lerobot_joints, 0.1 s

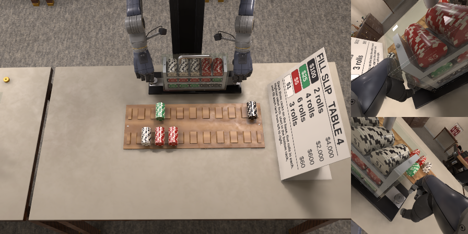R joints -4 -41 -1 126 6 -49 -12, 275 -160 58, 0 0 -100, 97 24 0, 28, tips 15 17 125, 15 76 125, 6 44 75, -10 40 66, -21 39 60. L joints -19 -45 10 123 -3 -43 16, 272 206 38, 0 0 -100, -100 0 0, 11, tips 8 -28 124, 22 -65 125, 6 -44 69, -10 -42 62, -22 -40 56. Torso joints 701. Base. Camera 1061 -5 1303, -43 -3 -90, -1 100 -3
{"right_j1.pos": -3.8, "right_j2.pos": -40.9, "right_j3.pos": -1.0, "right_j4.pos": 126.5, "right_j5.pos": 6.4, "right_j6.pos": -49.2, "right_j7.pos": -12.0, "right_grip.pos": 29, "right_thumb_x.pos": 15.1, "right_thumb_y.pos": 16.9, "right_thumb_z.pos": 124.7, "right_index_x.pos": 15.1, "right_index_y.pos": 76.1, "right_index_z.pos": 125.3, "right_middle_x.pos": 6.4, "right_middle_y.pos": 43.5, "right_middle_z.pos": 74.6, "right_ring_x.pos": -10.2, "right_ring_y.pos": 39.9, "right_ring_z.pos": 66.0, "right_little_x.pos": -21.3, "right_little_y.pos": 39.4, "right_little_z.pos": 59.6, "left_j1.pos": -19.3, "left_j2.pos": -44.8, "left_j3.pos": 9.5, "left_j4.pos": 123.3, "left_j5.pos": -3.3, "left_j6.pos": -42.9, "left_j7.pos": 16.5, "left_grip.pos": 12, "left_thumb_x.pos": 8.4, "left_thumb_y.pos": -28.3, "left_thumb_z.pos": 124.3, "left_index_x.pos": 22.4, "left_index_y.pos": -65.3, "left_index_z.pos": 125.5, "left_middle_x.pos": 6.5, "left_middle_y.pos": -44.3, "left_middle_z.pos": 69.5, "left_ring_x.pos": -10.2, "left_ring_y.pos": -41.9, "left_ring_z.pos": 62.2, "left_little_x.pos": -21.6, "left_little_y.pos": -40.3, "left_little_z.pos": 56.4, "t1.pos": 701.5, "forward.pos": 0.0, "left.pos": 0.0, "turn_left.pos": 0.0}

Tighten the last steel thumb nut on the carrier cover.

{"right_j1.pos": -3.8, "right_j2.pos": -40.9, "right_j3.pos": -1.0, "right_j4.pos": 126.5, "right_j5.pos": 6.4, "right_j6.pos": -49.2, "right_j7.pos": -11.9, "right_grip.pos": 29, "right_thumb_x.pos": 15.1, "right_thumb_y.pos": 16.9, "right_thumb_z.pos": 124.7, "right_index_x.pos": 15.0, "right_index_y.pos": 76.2, "right_index_z.pos": 125.3, "right_middle_x.pos": 6.4, "right_middle_y.pos": 43.6, "right_middle_z.pos": 74.7, "right_ring_x.pos": -10.3, "right_ring_y.pos": 39.9, "right_ring_z.pos": 66.0, "right_little_x.pos": -21.1, "right_little_y.pos": 39.5, "right_little_z.pos": 59.7, "left_j1.pos": -19.4, "left_j2.pos": -44.9, "left_j3.pos": 9.6, "left_j4.pos": 123.3, "left_j5.pos": -3.2, "left_j6.pos": -42.8, "left_j7.pos": 16.4, "left_grip.pos": 0, "left_thumb_x.pos": 6.4, "left_thumb_y.pos": -43.4, "left_thumb_z.pos": 122.3, "left_index_x.pos": 25.5, "left_index_y.pos": -51.2, "left_index_z.pos": 122.5, "left_middle_x.pos": 6.5, "left_middle_y.pos": -44.3, "left_middle_z.pos": 69.6, "left_ring_x.pos": -10.3, "left_ring_y.pos": -41.9, "left_ring_z.pos": 62.3, "left_little_x.pos": -21.3, "left_little_y.pos": -40.3, "left_little_z.pos": 56.4, "t1.pos": 701.4, "forward.pos": 0.0, "left.pos": 0.0, "turn_left.pos": 0.0}
